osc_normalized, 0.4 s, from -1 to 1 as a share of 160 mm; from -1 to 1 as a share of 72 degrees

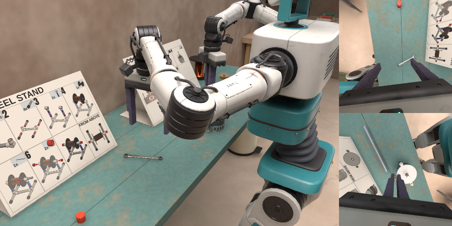R 352 -34 144, 1 0 -100, -86 50 0, 9. L 330 381 178, 0 0 -100, 99 13 0, 108. Base. Camera -172 991 618, 51 -73 -45, -82 -58 0

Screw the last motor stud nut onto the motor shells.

[-0.107, -0.075, -0.050, -0.004, 0.006, 0.049, 0.87, 0.000, 0.000, 0.000, 0.000, 0.000, 0.000, -0.70, 0.000, 0.000, 0.000]
